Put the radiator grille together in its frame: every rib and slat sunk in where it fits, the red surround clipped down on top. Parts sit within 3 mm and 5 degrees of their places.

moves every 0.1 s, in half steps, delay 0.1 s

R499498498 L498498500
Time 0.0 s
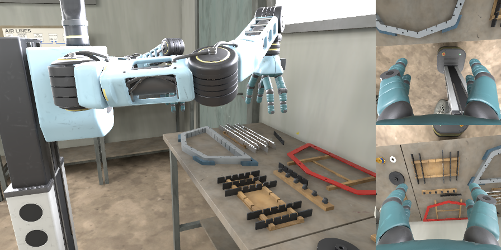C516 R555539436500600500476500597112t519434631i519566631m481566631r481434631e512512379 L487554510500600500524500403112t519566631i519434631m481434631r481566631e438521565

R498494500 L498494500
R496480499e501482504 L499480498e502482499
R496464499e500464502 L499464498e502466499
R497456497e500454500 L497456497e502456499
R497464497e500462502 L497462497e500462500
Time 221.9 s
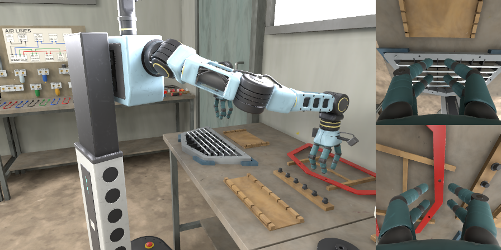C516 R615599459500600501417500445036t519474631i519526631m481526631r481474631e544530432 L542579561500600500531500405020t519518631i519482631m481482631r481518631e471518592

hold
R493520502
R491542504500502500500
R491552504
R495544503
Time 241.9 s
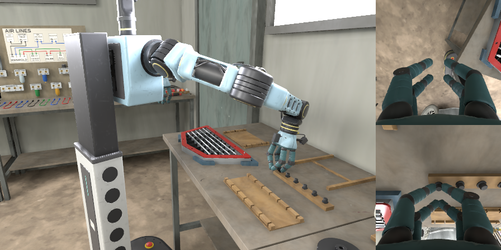C516 R580604470475597492531500405007t519490630i519512631m481506630r481495630e541525425 L465573623500600500561500421020t519518631i519482631m481482631r481518631e389511619

R489430510t500508497i500485493m500489495r500510494
R476436531t500509497i500483493m500487494r500512494
R456458562t500511495i500481491m500485492r500514492
R440482588t500513495i500479490m500483491r500516491
R431494601i500480490
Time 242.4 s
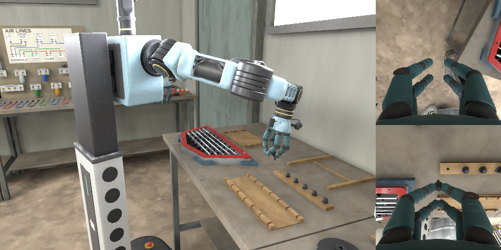C516 R576593475476597492531500405007t519489631i519512631m481506630r481495630e541521423 L465573623500600500561500421020t519518631i519482631m481482631r481518631e389511619

R428498604t500511496i500482492m500486493r500513493e522528546
R426500603t500506497i500488495m500492496r500508496
R428498604t500505498i500490496m500494497r500506497
R428498604t500507497i500488495m500492496r500508496
R428498602t500506498i500490496m500493497r500507497
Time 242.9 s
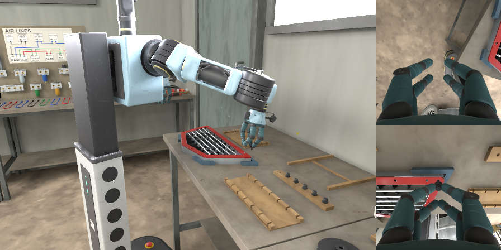C516 R558592501476597492531500405007t519489631i519512631m481506630r481494630e545528433 L465573623500600500561500421020t519518631i519482631m481482631r481518631e389511619

R428500602
R428500602
R428498602
R428498602
R428498602
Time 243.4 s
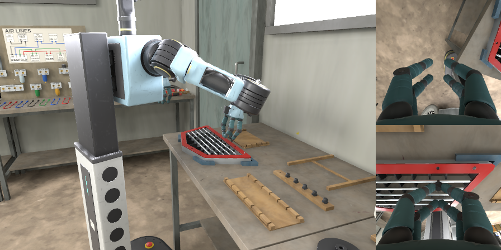C516 R542592525476597492531500405008t519488631i519512631m481506630r481494630e548536451 L465573623500600500561500421020t519518631i519482631m481482631r481518631e389511619

R428498602
R428498602t500508497i500488495m500491496r500509496
R428498602t500509496i500486494m500490495r500511495
R428500602t500510496i500484493m500488494r500512494
R429498600t500511495i500482492m500486493r500514493
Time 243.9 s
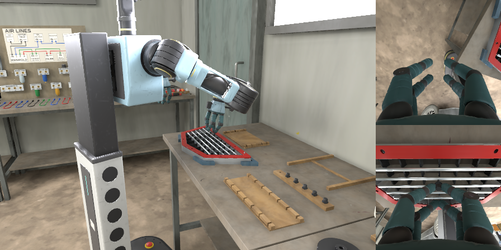C516 R525592549475597491531500405007t519489631i519512631m481506630r481495630e545541475 L465573623500600500561500421020t519518631i519482631m481482631r481518631e389511619

R429498600t500512495i500481491m500484492r500516492
R429498600t500513494i500480490m500483491r500516491
R429498600
R431500597t500512495
R437500590
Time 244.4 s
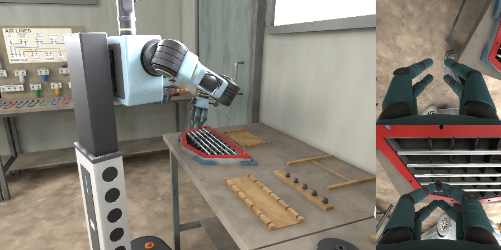C516 R509592573475596491531499405006t519489630i519512631m481506630r481495630e535540499 L465573623500600500561500421020t519518631i519482631m481482631r481518631e389511619

R450508570
R468520546
R487522521
R497516505
R500506498
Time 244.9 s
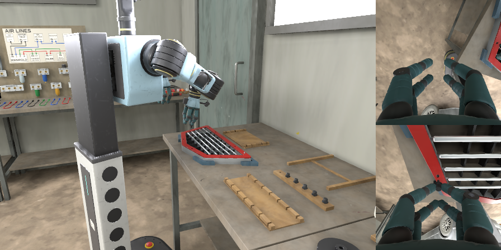C516 R500595586475597491531499405006t519489631i519512631m481506630r481495630e522537514 L465573623500600500561500421020t519518631i519482631m481482631r481518631e389511619

Rt500508497i500485494m500489495r500511495
Rt500505498i500490496m500494497r500506497
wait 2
Rt500506498
R501498494
hold
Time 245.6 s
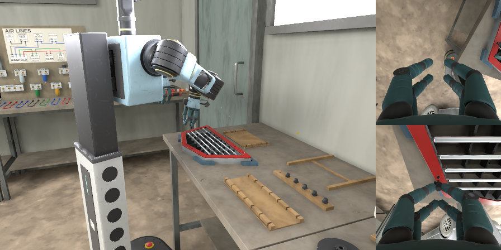C516 R500596586476597492531500405008t519488631i519512631m481506630r481494630e522537514 L465573623500600500561500421020t519518631i519482631m481482631r481518631e389511619

hold
hold
R504506499
R506512501502500500500
R504514501
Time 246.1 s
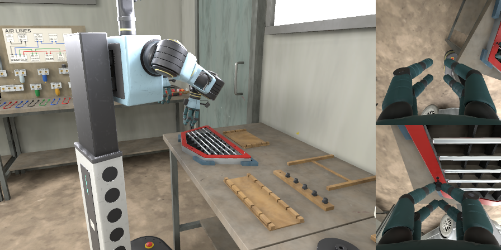C516 R501597586475597492531500405008t519488631i519512631m481506630r481494630e522537514 L465573623500600500561500421020t519518631i519482631m481482631r481518631e389511619

R500510498
R497508495
R495506495
R497504495
R499502498
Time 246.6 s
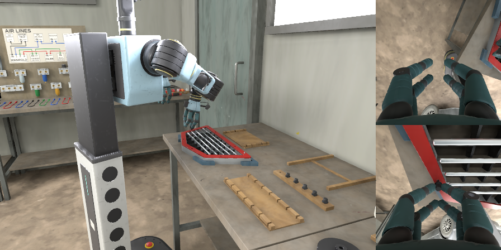C516 R501599586475597493531501405008t519488631i519512631m481506630r481494630e521538514 L465573623500600500561500421020t519518631i519482631m481482631r481518631e389511619

hold
hold
hold
R501506496
R501514496i500494498
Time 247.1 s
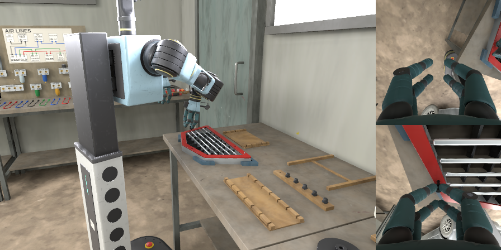C516 R501599586475597493531501405001t519491630i519508630m481505629r481495630e521538514 L465573623500600500561500421020t519518631i519482631m481482631r481518631e389511619

hold
R500508498t500504498i500494497m500493497r500507497
Rt500503499i500496498m500495498r500505498
hold
Ri500495498
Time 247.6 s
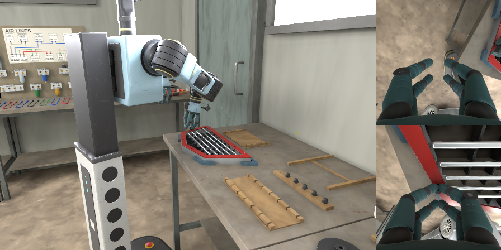C516 R501601586475597493531501405000t519492630i519508629m481506630r481494630e520538514 L465573623500600500561500421020t519518631i519482631m481482631r481518631e389511619

Rt500502499i500496499m500496498r500505498
Rt500501499i500498499m500498499r500502499
Rt500499500i500501500m500501500r500499500
Rt500498500i500502500m500503500r500497500
Rt500495500i500504500m500505500r500495500
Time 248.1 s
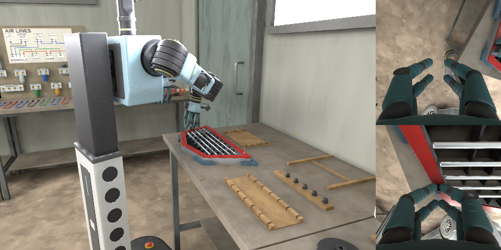C516 R501601586476597493531501405004t519490630i519510630m481508630r481493631e520538514 L465573623500600500561500421020t519518631i519482631m481482631r481518631e389511619

Rt500490501i500510501m500510501r500490501
Rt500489501i500511501r500490500
Rt500495501r500493500
R501496496i500502500m500503500r500496500
R501484494t500502500i500499500m500502500
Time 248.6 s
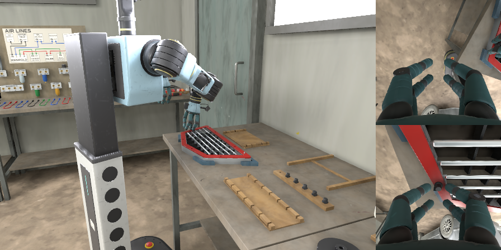C516 R501601586475597493531501405025t519479631i519521631m481517631r481482631e520539514 L465573623500600500561500421020t519518631i519482631m481482631r481518631e389511619

R502472492
R505476481
R509488469
R509502471
R504510483
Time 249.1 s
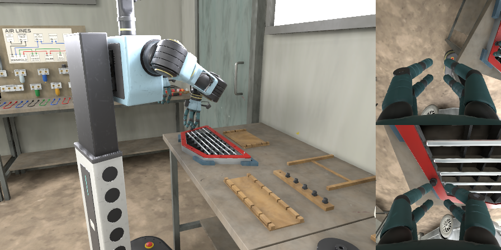C516 R502598583476597493531501405022t519481631i519519631m481519631r481481631e524539511 L465573623500600500561500421020t519518631i519482631m481482631r481518631e389511619

R500510492
R499506498
R497498503
R494492509t499500501
R491494519t499499501
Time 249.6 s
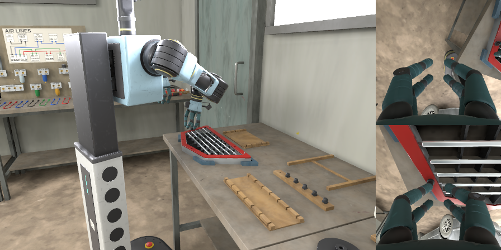C516 R502599582475597493531501405021t519482631i519519631m481519631r481481631e525539510 L465573623500600500561500421020t519518631i519482631m481482631r481518631e389511619

R490504522
R492516515
R495522505
R499518498
hold
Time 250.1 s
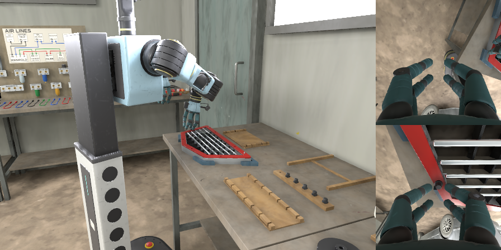C516 R501600586475597493531501405022t518481631i519519631m481519631r481481631e521538514 L465573623500600500561500421020t519518631i519482631m481482631r481518631e389511619

hold
hold
R499498498
R497496497
hold
R499498498
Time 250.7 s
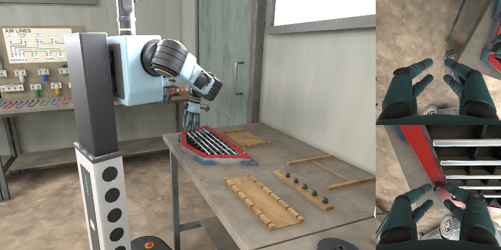C516 R500602586475597493531501405022t518481631i519519631m481519631r481481631e520539514 L465573623500600500561500421020t519518631i519482631m481482631r481518631e389511619

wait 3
Rt500506500i500496501m500495500r500505500
hold
Rt500506500i500496500m500495500
Rt500506500i500495500m500495500r500505500
Rt500506500i500494500m500495500r500505500
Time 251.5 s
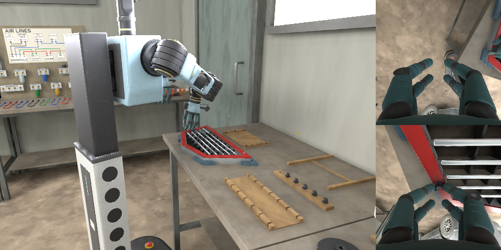C516 R500602586475597493531501405012t518487631i519516631m481514631r481486631e520538514 L465573623500600500561500421020t519518631i519482631m481482631r481518631e389511619

Rt501501499i500499500m500495500
Ri500500499m500495500r500505500
Rt500500499i500500499m500495500r500505500
Rm500495500r500505500
Rt500502499i500497499m500498499r500501499
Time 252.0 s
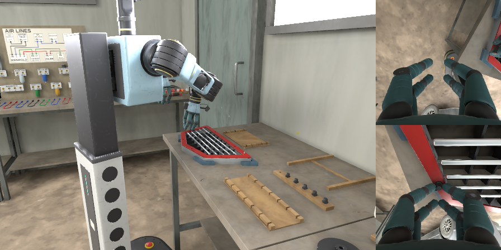C516 R500602586475597493531501405011t519488631i519515631m481507631r481493631e520538514 L465573623500600500561500421020t519518631i519482631m481482631r481518631e389511619

Rt500505498i500492497m500493496r500506497
Rt500506498i500491497m500492496r500507496
hold
R499496498
R499494498
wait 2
R499496496t500504499i500494498m500495498r500505498
Rt500501499i500498499m500498499r500502499
Rt500499500i500501500m500501500r500499500
Rt500497500i500503500m500503500r500497500
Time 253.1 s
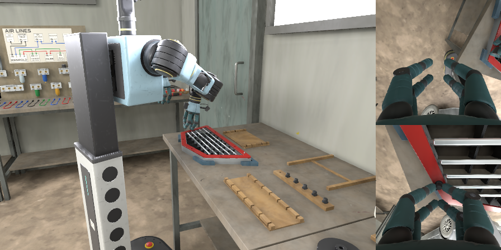C516 R500601586475597493531501405009t518488631i519514631m481506631r481493631e520538514 L465573623500600500561500421020t519518631i519482631m481482631r481518631e389511619

Rt500495500i500505500m500505500r500495500
Rt500493500i500508500m500511500r500490500
Rt500495500i500504500m500510500
Ri500501500r500493500
R501494496i500498500m500504500
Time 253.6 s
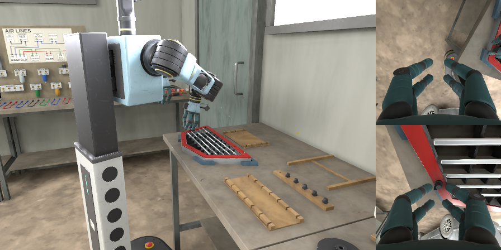C516 R500601586475597493531501405023t518481631i519521631m481516631r481483631e520538514 L465573623500600500561500421020t519518631i519482631m481482631r481518631e389511619

R502476492
R508458483i500499500e519498488
R527458455
R547472425
R563488402
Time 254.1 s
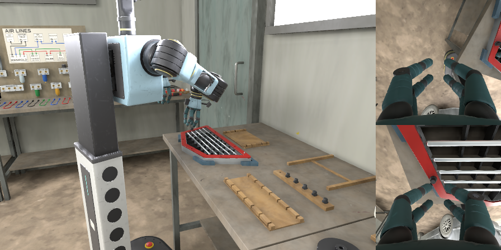C516 R503595582476597494531501405022t518481631i519519631m481519631r481481631e525539510 L465573623500600500561500421020t519518631i519482631m481482631r481518631e389511619

R567496393
R568500389
R568500389
R567500391
R567500391
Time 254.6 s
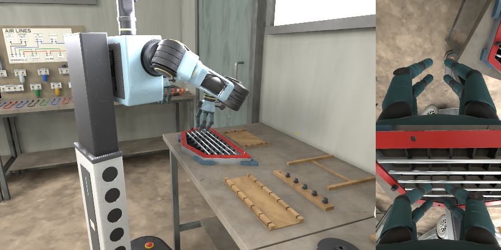C516 R519594558476597494531502405022t518481631i519519631m481519631r481481631e541542488 L465573623500600500561500421020t519518631i519482631m481482631r481518631e389511619

R567500391e527496397
R569502391
R569502391
R567500391
R567500391
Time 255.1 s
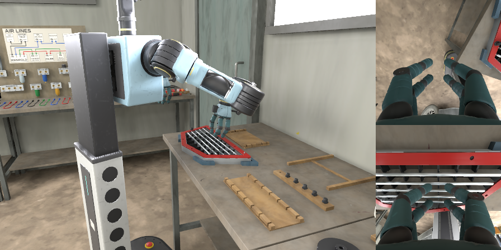C516 R534594534475597494531502405022t518481631i519519631m481519631r481481631e547540463 L465573623500600500561500421020t519518631i519482631m481482631r481518631e389511619

R567500391
R569500391
R569500391498500500500
R567500393
R567500393
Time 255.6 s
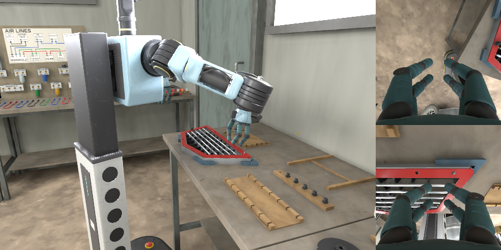C516 R550594509475597494531502405022t518481631i519519631m481519631r481481631e547533441 L465573623500600500561500421020t519518631i519482631m481482631r481518631e389511619

R567500393498500500500
R567498393
R567498395
R567500395
R567500395
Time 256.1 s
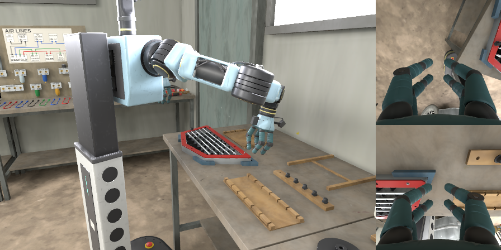C516 R566594485475597493531501405022t518481631i519519631m481519631r481481631e543524426 L465573623500600500561500421020t519518631i519482631m481482631r481518631e389511619

R565500394
R561502401
R554506412
R540516436
R524522459
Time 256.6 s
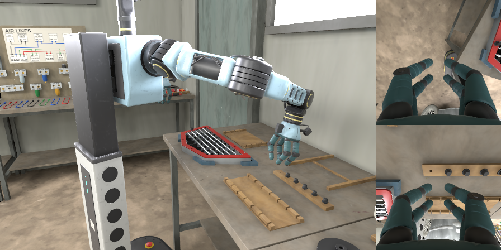C516 R581595463475597493531501405022t518481631i519519631m481519631r481481631e539518420 L465573623500600500561500421020t519518631i519482631m481482631r481518631e389511619

R511518480
R502510492
hold
hold
hold
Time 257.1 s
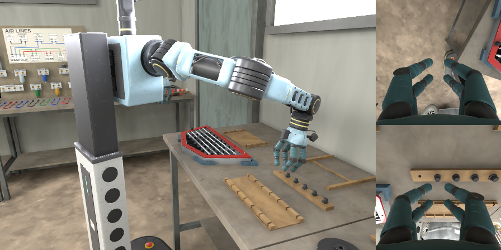C516 R583598459475597493531501405022t518481631i519519631m481519631r481481631e539519420 L465573623500600500561500421020t519518631i519482631m481482631r481518631e389511619

hold
hold
R498498501
R497498503
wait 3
R496514499498500500500
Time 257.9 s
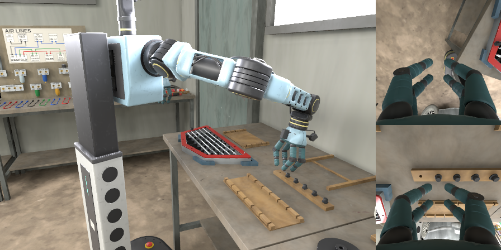C516 R583598460475597493531501405022t518481631i519519631m481519631r481481631e539519420 L465573623500600500561500421020t519518631i519482631m481482631r481518631e389511619

R496530499
R496538499
R498534500
R498522500
hold
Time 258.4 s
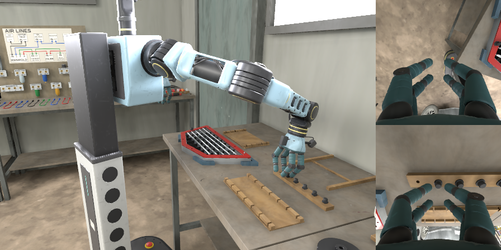C516 R583605460475597492531500405022t518481631i519519631m481519631r481481631e540522421 L465573623500600500561500421020t519518631i519482631m481482631r481518631e389511619

hold
hold
Rt500505500i500495500m500495500r500504500
hold
Rt500505500i500495500m500495500
Rt500505500i500495500m500495500r500504500
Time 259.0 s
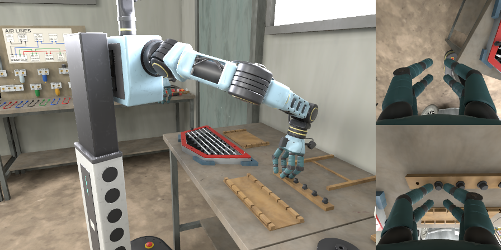C516 R583605460476597492531500405015t518484631i519516631m481516631r481483631e540522422 L465573623500600500561500421020t519518631i519482631m481482631r481518631e389511619

Rt500505500i500495500m500495500r500504500
Rt500501500i500499500m500495500r500504500
Ri500500499m500495500r500504500
Ri500500499m500495500r500504500
Rm500495500r500504500
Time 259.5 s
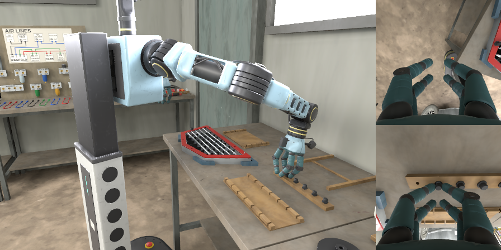C516 R583605460476597492531500405010t518487632i519514631m481509631r481489631e540522422 L465573623500600500561500421020t519518631i519482631m481482631r481518631e389511619

Rr500504500
Rr500504500
Rt500501500m500499500r500503500
Rt500506498i500492497m500492496r500507497
Rt500511495i500485494m500485492r500513493
R499496498t500513494i500481491m500480489r500518490
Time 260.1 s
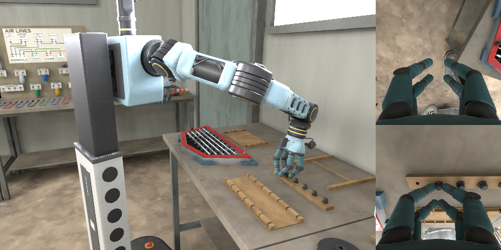C516 R583605460476597492531500405009t518488631i519514631m481506631r481493631e540522422 L465573623500600500561500421020t519518631i519482631m481482631r481518631e389511619

R499478498
R498458500
R495438505t500510496i500484493m500484491r500514492
R489430518t500511495i500482492m500482490r500516491
R476446550r500517491
